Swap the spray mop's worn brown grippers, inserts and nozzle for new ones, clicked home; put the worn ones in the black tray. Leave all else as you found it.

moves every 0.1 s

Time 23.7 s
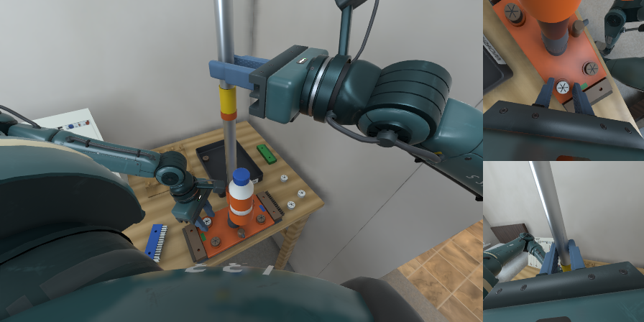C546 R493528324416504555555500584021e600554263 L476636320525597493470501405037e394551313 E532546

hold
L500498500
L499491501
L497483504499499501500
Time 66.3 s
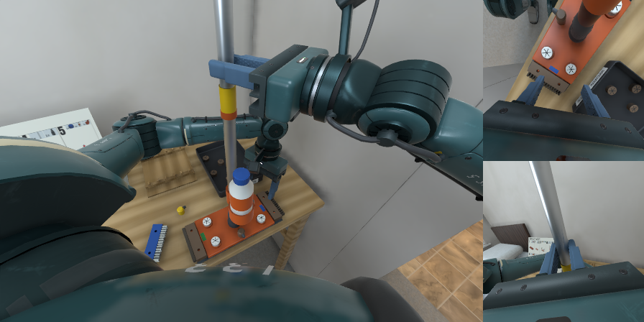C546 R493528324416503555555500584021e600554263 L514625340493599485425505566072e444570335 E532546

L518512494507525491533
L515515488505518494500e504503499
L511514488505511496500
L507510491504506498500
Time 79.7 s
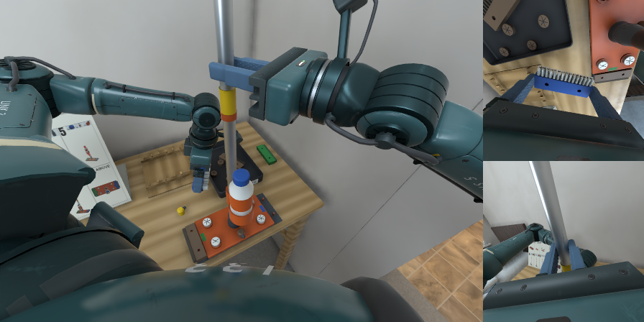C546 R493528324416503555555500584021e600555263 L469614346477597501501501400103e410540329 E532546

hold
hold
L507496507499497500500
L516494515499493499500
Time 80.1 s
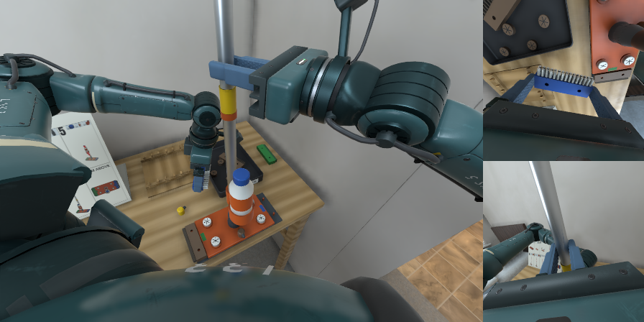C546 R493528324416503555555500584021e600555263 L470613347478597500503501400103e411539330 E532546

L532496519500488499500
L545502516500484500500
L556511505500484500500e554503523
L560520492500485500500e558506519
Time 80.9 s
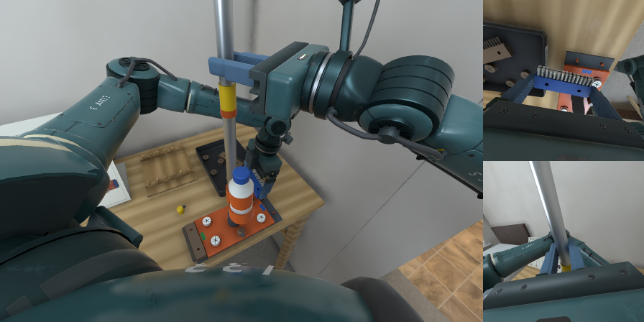C546 R492527324416503555555500584021e600554263 L511624344478597491540500408103e452546342 E532546

L529526479501495499500
L519518485501496499500
L511511491
L506507494
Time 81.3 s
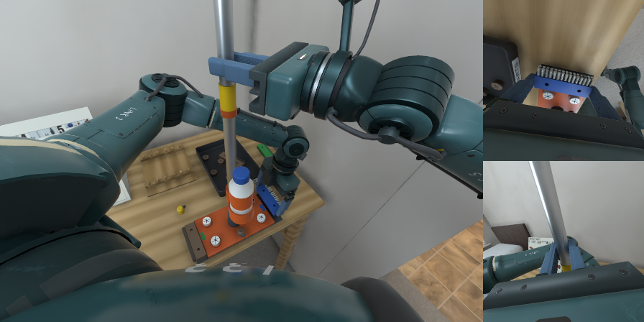C546 R493527324416503555555500584021e600554264 L520633337479597491546501411103e461551341 E532546

L503503497
L501501499
L500500500500499500500
hold
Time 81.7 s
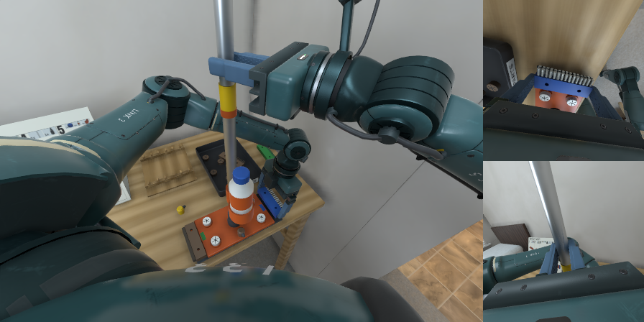C546 R493527324416503555555500584021e600554263 L521634336479597491546501411103e462552341 E532546

hold
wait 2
L499501501
L498502500
L498504500
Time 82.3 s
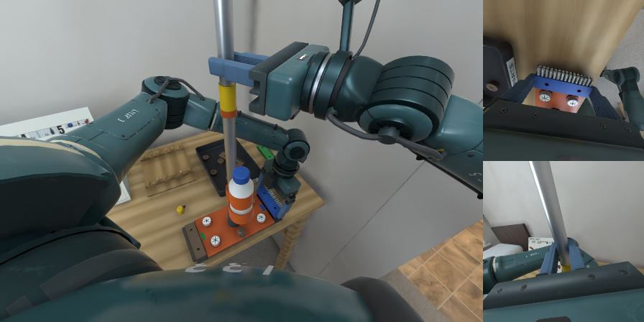C546 R493527324416503555555500584021e600554263 L520634336479597490546501411103e462552341 E532546

L499506499
L500507500
L500506500e503500499
L500506500
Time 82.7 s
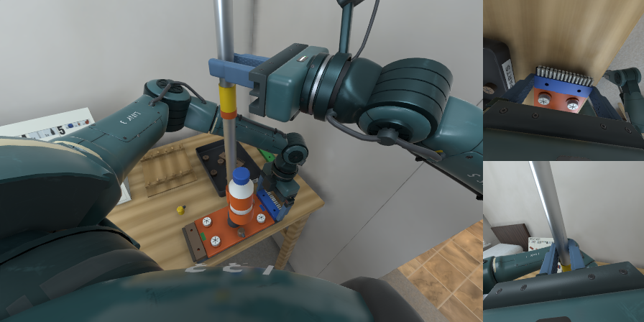C546 R492528324416503555555500584021e600555263 L520638336479597490546501411103e462554340 E532546

L500506500
L500506499
L500505500
hold
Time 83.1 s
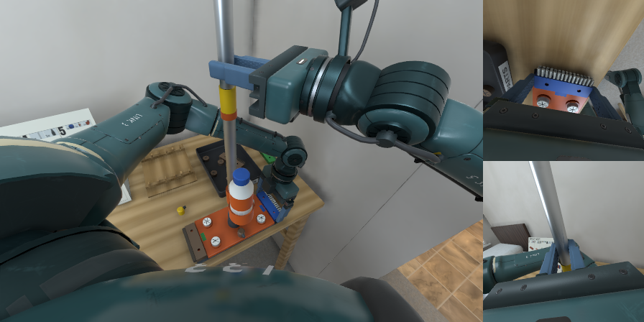C546 R493528324416503555555500584021e600555263 L520639336480597490546501411103e463555340 E532546

hold
hold
L499502500500500500514
L499500500
hold
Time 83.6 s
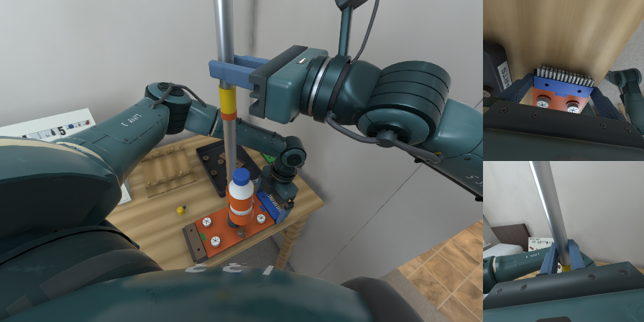C546 R493528324416503555555500584021e600555263 L520640336480598490546500411110e462555340 E532546

L500497501
L501490501
L500482501
L490475502497502501500
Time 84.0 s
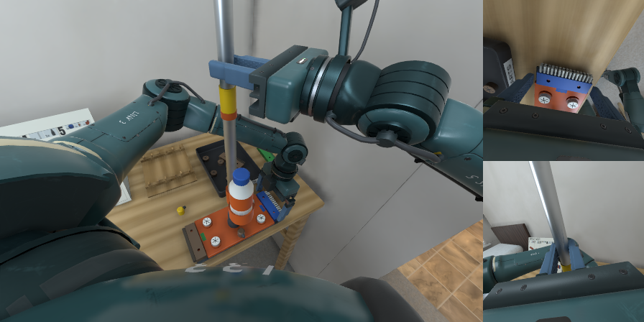C546 R493528324416503555555500584021e600555263 L520635336480598490546501411110e461553341 E532546

L476471505492504503500
L463469511486506503500
L455470516482508500500e463488501
L452479524485507495500e453489497
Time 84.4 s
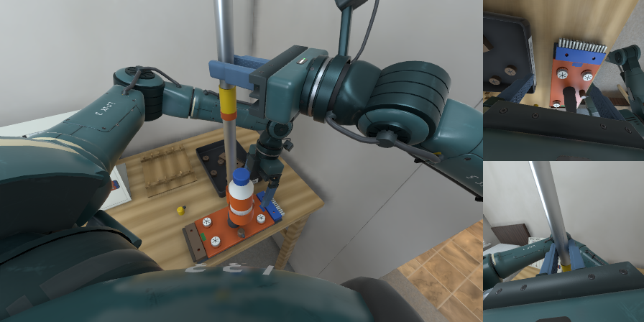C546 R493528324416503555555500584021e600555263 L509624339476595478540489409110e448547342 E532546

L453491528494505490500e449492493
L447502519506502492500
L441509503514498497500
L442512485517496500500
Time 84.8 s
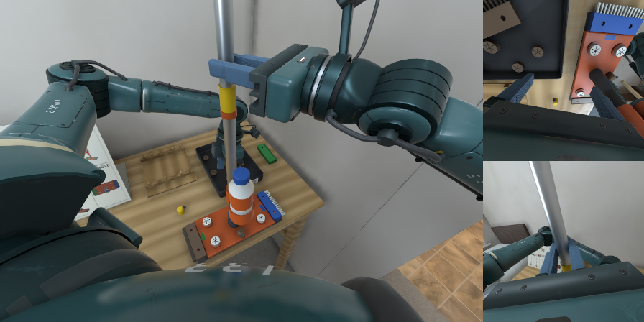C546 R493528324416503555555500584021e600554263 L483622348485597480534486407110e424544336 E532546

L449513470515495500500
L462513455510495501500
L475513444504495501500
L489511442500496502500
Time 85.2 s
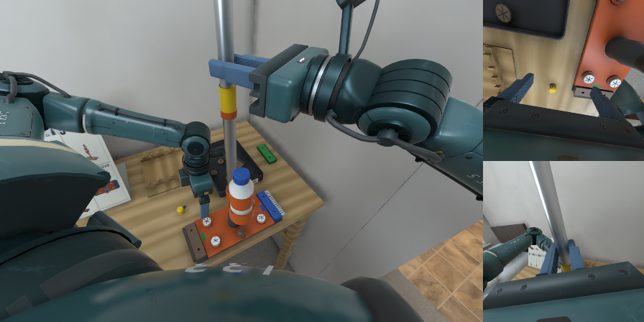C546 R493528324416503555555500584021e600554263 L466627330486599494541501409110e405545324 E532546

L499509446497496503500
L504508457497497504500e513506510
L506507469498497503500e518505512
L506505481499498503500e514506510
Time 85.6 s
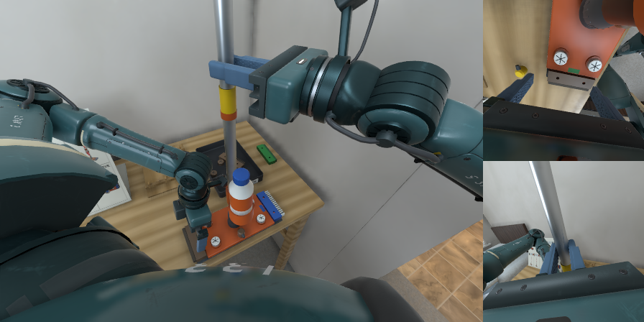C546 R493528324416503555555500584021e600555263 L467631311482598491545501411110e408548327 E532546

L504503490e510505506
L502502495
hold
L500500500
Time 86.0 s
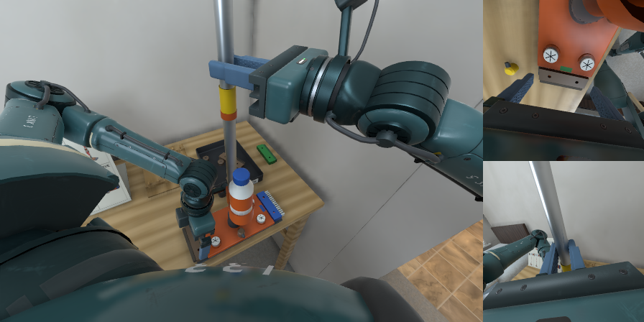C546 R493528324416503555555500584021e600555263 L468632308480598491546501411110e411549329 E532546

hold
hold
hold
L499506500
L498511500500500501500
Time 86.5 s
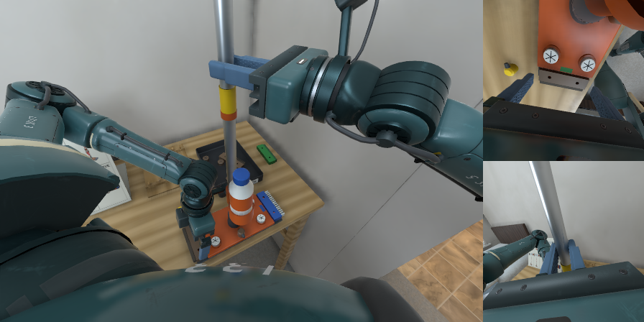C546 R493528324416503555555500584021e600555263 L468633308480597491546501411110e411549329 E532546

L498514499
L499513499
L499512499
L499510500
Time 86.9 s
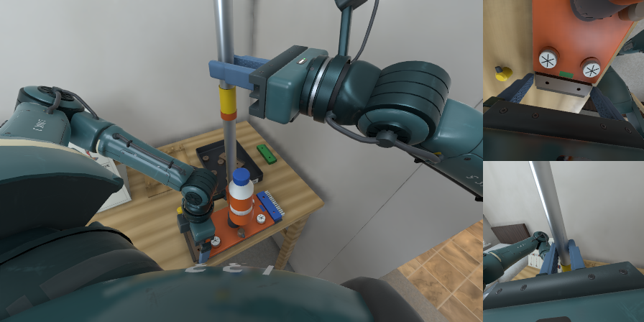C546 R493528324416503555555500584021e600555263 L467639308479597491546501411110e413552329 E532546

hold
L500502500
hold
L500500500500500500460
L500500500500500500460
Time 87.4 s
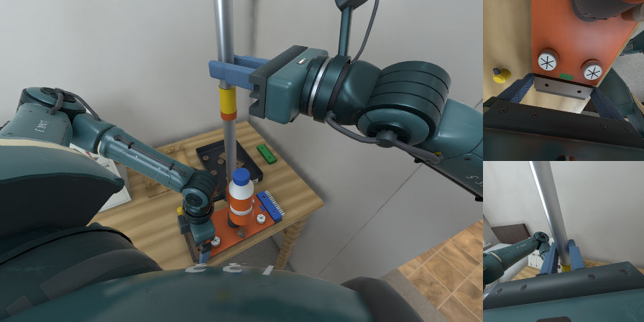C546 R493528324416503555555500584021e600555263 L467640308479597491546501411105e413552329 E532546

L500500500500500500460
L499500500500500500490
L499500500500500500490
L500500500500500500490
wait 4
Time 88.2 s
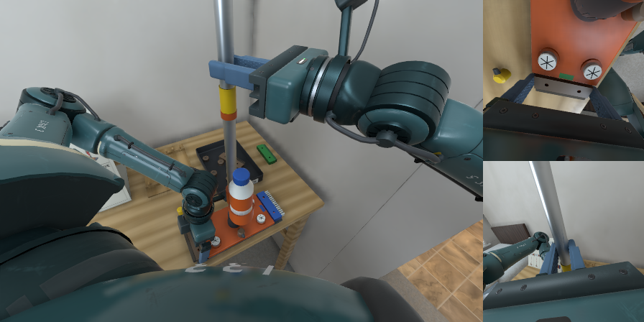C546 R493528324416503555555500584021e600555263 L467640308479597491546501411103e413552329 E532546

L500494500
L500488500
L501484502
L500483507500499499500
